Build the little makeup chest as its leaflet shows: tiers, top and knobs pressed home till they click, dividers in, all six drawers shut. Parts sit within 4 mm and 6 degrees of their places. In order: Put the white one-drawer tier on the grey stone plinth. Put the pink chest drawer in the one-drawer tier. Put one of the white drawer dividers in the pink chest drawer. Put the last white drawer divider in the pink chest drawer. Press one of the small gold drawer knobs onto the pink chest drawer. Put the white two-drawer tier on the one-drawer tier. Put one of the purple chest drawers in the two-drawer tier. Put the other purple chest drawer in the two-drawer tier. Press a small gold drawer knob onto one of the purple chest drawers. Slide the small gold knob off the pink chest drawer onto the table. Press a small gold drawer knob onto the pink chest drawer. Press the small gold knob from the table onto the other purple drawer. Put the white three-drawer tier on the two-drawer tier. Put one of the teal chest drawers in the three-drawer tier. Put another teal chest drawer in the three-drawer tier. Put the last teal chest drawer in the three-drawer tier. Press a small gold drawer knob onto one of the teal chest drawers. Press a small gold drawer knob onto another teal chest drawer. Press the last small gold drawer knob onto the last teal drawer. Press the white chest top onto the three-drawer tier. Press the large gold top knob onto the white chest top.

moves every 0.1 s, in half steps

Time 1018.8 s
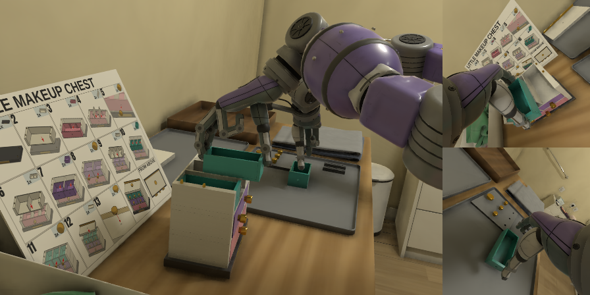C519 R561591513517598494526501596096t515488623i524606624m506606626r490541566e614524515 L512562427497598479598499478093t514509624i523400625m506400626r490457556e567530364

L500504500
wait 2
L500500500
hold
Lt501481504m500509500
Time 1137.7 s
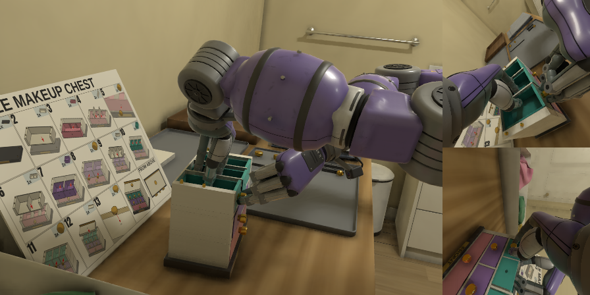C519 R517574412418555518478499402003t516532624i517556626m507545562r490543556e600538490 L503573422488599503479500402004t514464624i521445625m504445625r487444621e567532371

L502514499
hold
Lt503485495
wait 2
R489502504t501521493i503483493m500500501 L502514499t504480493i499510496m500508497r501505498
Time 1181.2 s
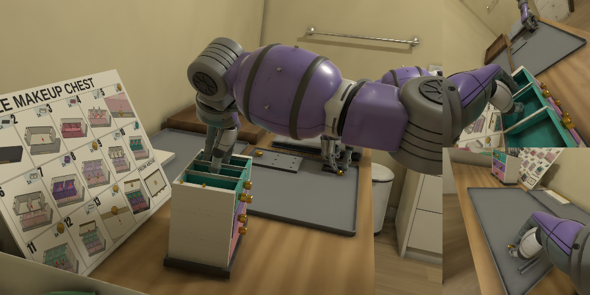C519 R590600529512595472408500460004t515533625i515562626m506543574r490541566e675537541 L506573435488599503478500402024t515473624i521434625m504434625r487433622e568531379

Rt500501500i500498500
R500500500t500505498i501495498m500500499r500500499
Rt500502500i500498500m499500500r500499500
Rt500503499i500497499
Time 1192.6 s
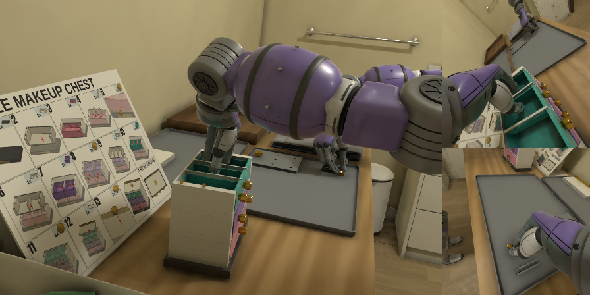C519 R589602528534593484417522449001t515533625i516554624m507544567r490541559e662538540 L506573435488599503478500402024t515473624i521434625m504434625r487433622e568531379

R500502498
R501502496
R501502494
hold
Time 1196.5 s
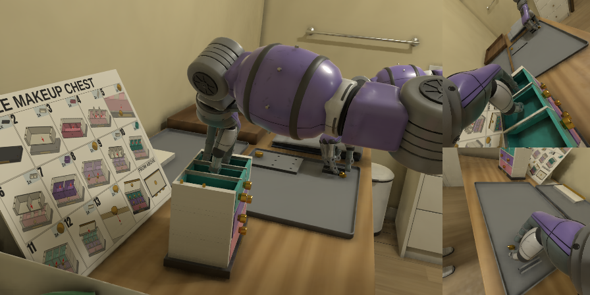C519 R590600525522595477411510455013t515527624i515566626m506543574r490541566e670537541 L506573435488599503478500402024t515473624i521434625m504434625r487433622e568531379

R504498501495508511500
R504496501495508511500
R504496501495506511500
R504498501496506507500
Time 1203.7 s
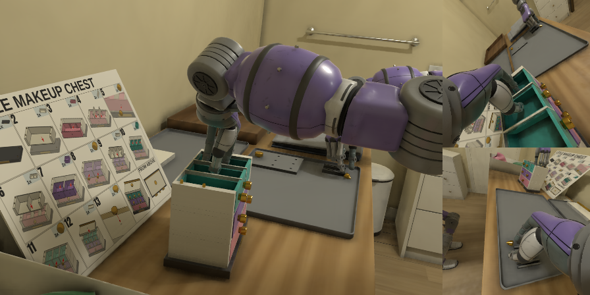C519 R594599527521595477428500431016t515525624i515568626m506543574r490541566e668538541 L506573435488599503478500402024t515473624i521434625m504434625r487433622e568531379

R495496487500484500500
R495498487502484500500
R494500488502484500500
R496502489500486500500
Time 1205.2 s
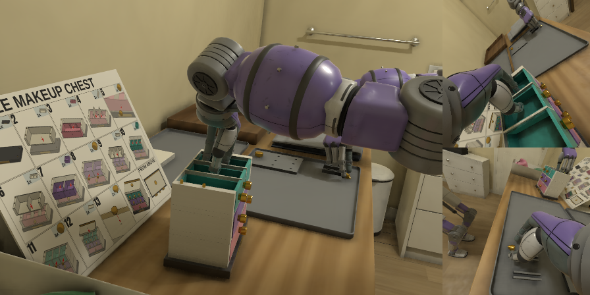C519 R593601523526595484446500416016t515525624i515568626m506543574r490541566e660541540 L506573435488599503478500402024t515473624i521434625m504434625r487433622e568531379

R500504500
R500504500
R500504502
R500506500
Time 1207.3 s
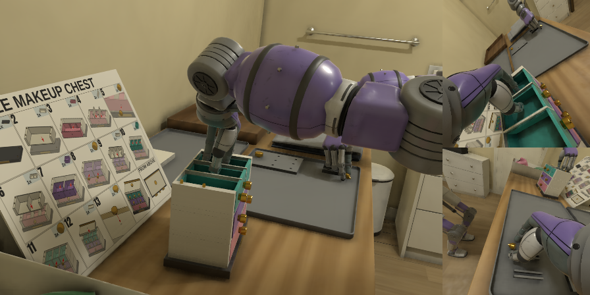C519 R592603523526595484446500416013t515527624i515567626m506543574r490541566e660541539 L506573435488599503478500402024t515473624i521434625m504434625r487433622e568531379

Ri500494500
Rt499504500i500494500
Rt499504500i500494500
R501504502i501493500
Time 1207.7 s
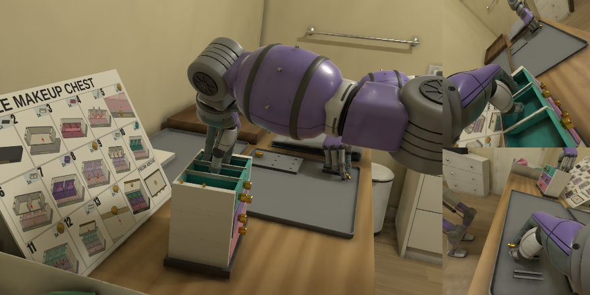C519 R592603523526595483446500416006t516531625i515561626m506543574r490541566e660541539 L506573435488599503478500402024t515473624i521434625m504434625r487433622e568531379

Rt500505500i501492500
Rt499505500i501492500
Rt500503499i501495498
Rt500507497i501491496m500500498r500500499
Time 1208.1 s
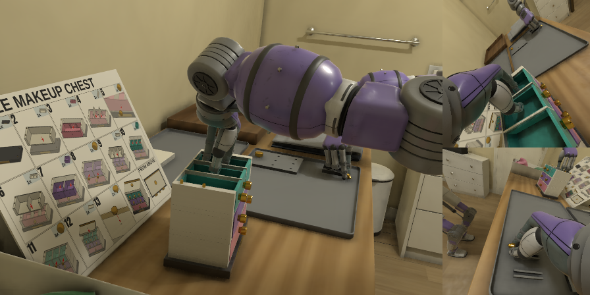C519 R592603523526595483446500416004t516532625i516557627m506543574r490541566e660541539 L506573435488599503478500402024t515473624i521434625m504434625r487433622e568531379

Rt500511496i502488495m500500497r500500497
Rm500500497
Rm500500497r500500497
Rm500500497r500500497
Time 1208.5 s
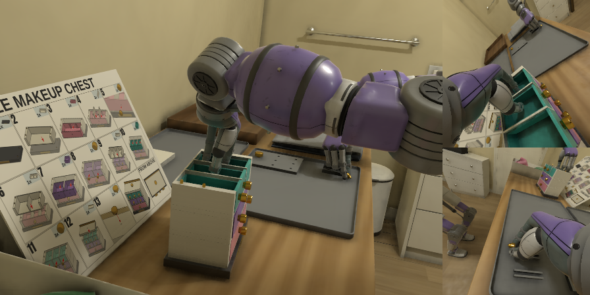C519 R593603523526595484446500416003t516532624i516556626m506544570r490541562e660541539 L506573435488599503478500402024t515473624i521434625m504434625r487433622e568531379

hold
Rm500500497r500500497
hold
Rm500500497r500501497
hold
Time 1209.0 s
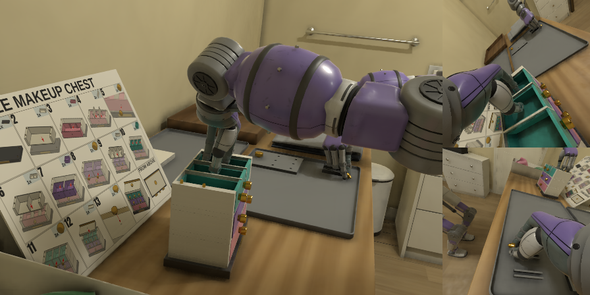C519 R593603523526595484446500416003t516532624i516556626m506544566r490541558e660541539 L506573435488599503478500402024t515473624i521434625m504434625r487433622e568531379

Rm500500497r500501498
hold
R500502500t500512497i502489496m500501498r500501499
R502500500m500501498
R502498500
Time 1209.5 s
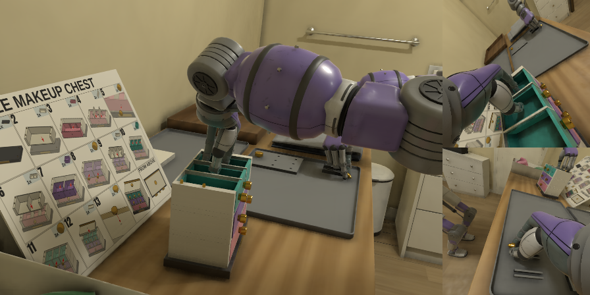C519 R593603523526595484446500416003t516532624i517557626m506545563r490543556e660541539 L506573435488599503478500402024t515473624i521434625m504434625r487433622e568531379

R500494500t501510497i501490496
R500490498t501507498i500493498
R500484498t501506498i500495498m500500502r500500501
R499480498m500499503r500499502
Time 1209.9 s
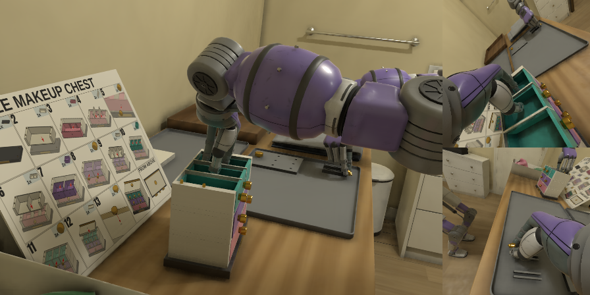C519 R593600523526595484446500416004t515532624i516557626m506545564r490543557e660541540 L506573435488599503478500402024t515473624i521434625m504434625r487433622e568531379

R499474496
R499472496m500500502
R499470496
R499472496
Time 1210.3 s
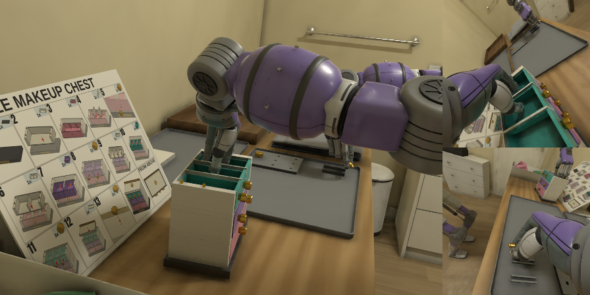C519 R592594522526595484446500416004t515532624i516557626m506544566r490542558e661539540 L506573435488599503478500402024t515473624i521434625m504434625r487433622e568531379

R499478498
R499488498
hold
R500498500
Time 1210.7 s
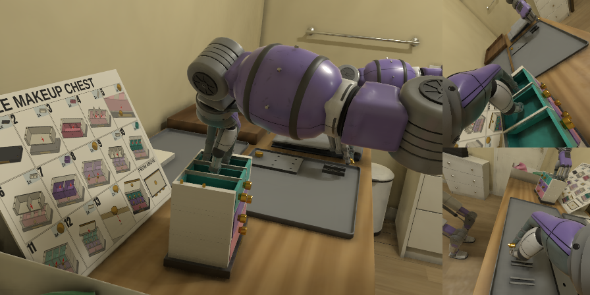C519 R592592522526595484446501416004t515532624i516557626m506544566r490542558e661538540 L506573435488599503478500402024t515473624i521434625m504434625r487433622e568531379

hold
R500500500
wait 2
R496498491503494505500
R490494481506486510500t502506499r500500501e494490501
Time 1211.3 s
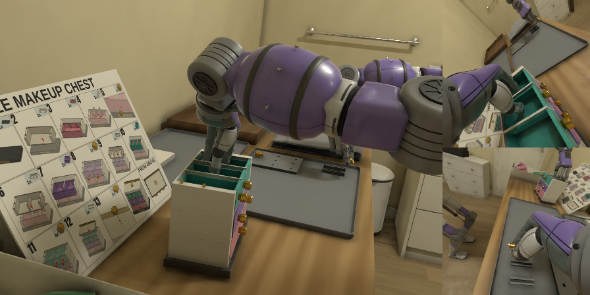C519 R592592521525596485447500415004t515532624i516557626m506544566r490542558e661538540 L506573435488599503478500402024t515473624i521434625m504434625r487433622e568531379

R482490469511480513500
R480488461515478516500
R479486458514476518500
R479484458514474518500
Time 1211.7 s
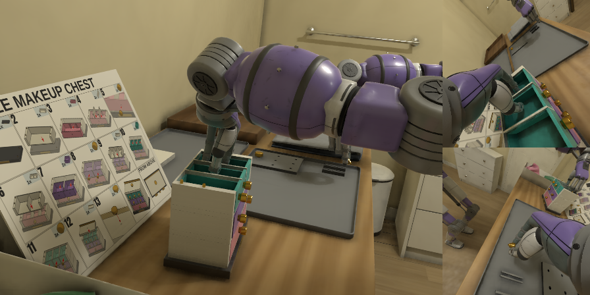C519 R588589514516599498461504408004t516532624i516557626m506544566r490542559e659536540 L506573435488599503478500402024t515473624i521434625m504434625r487433622e567531379

R480486461515476516500
R480488461516474518500
R480488461514474518500
R482488463512476517500
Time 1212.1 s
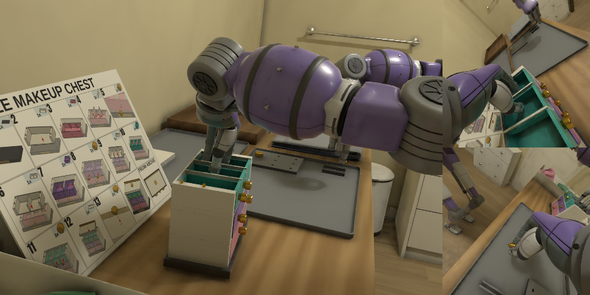C519 R583587506503599511479511403004t516532624i516557626m506544566r490542559e655536539 L506573435488599502478500402024t515473624i521434625m504434625r487433622e567531379

R482488463514474518500
R482490463514474518500
R481490465514474518500
R481492465513474515500e477490493
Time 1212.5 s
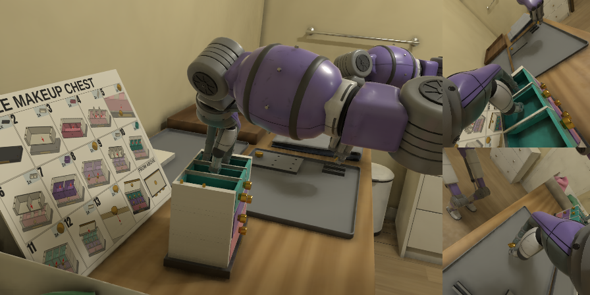C519 R578584499487597521495520402004t516532624i516557626m506544566r490542559e650535538 L506573435488599502478500402024t515473624i521434625m504434625r487433622e567531379

R481490465513474515500
R481490465512474517500
R481492465514474518500
R481494465514474518500
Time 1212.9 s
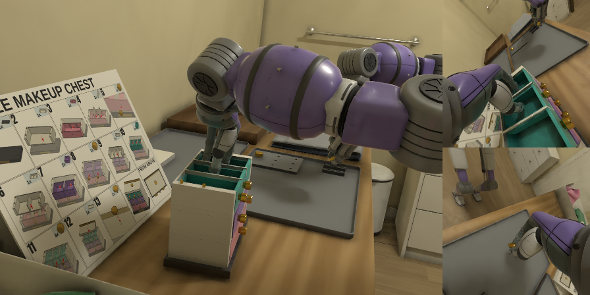C519 R573582492471592526511530405004t516532624i516557626m506544566r490542559e645534536 L506573435488599502478500402024t515473624i521434625m504434625r487433622e568531379

R483494465512474517500
R485494468513474515500
R483494467515472516500
R481494469515474516500
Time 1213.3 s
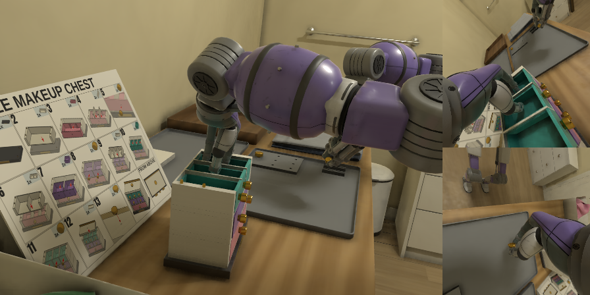C519 R569581485454585528525542413004t516532624i516557626m506544566r490542559e640534534 L506573435488599502478500402024t515473624i521434625m504434625r487433622e568531379

R481496469512474517500
R482496471512474517500
R482496471513472515500
R480494471513474515500e476492488
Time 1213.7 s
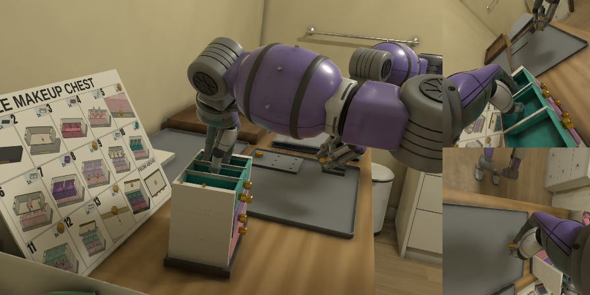C519 R564579478439575525536554424004t516532624i516557626m506544566r490542559e635534532 L506573435488599502478500402024t515473624i521434625m504434625r487433622e568531379

R480496471513474515500
R480496471515472516500
R480496471515472516500
R482498473513476515500t500507498i501494499
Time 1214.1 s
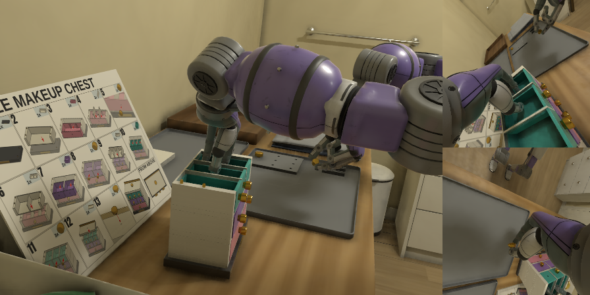C519 R559578471427565519543566439004t516532624i516557626m506544566r490542559e630533529 L506573435488599503479500402024t515473624i521434625m504434625r487433622e567531379

R487498485506484510500
hold
R500500500500500500500
hold
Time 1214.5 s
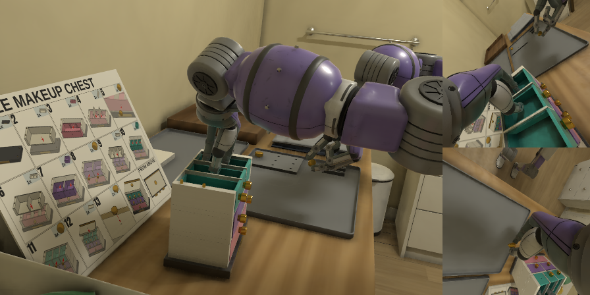C519 R557578469423562516544570444003t516533624i516558626m506544566r490542559e629533528 L506573435488599503478500402024t515473624i521434625m504434625r487433622e567531379

hold
R490500490507488506500
R483498478511476513500
R480498473513474515500
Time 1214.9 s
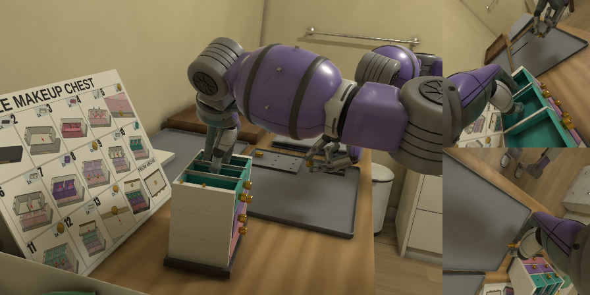C519 R555577467419558512545574450003t516533624i516558626m506544566r490542559e627533527 L506573435488599503478500402024t515473624i521434625m504434625r487433622e567531379

R480498473513474515500
R479498475513472515500
R480498473515472516500
R480500473515472516500
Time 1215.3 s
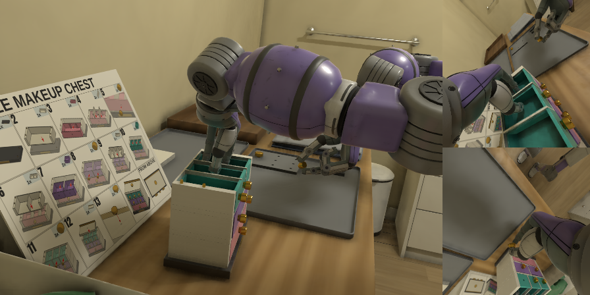C519 R551577461412548500545583468003t516533624i516558626m506544566r490542559e624534524 L506573435488599502478500402024t515473624i521434625m504434625r487433622e567531379

R478498472515472514500
R477498474513474513500e485492486
R477496474513472515500
R479498475513472515500
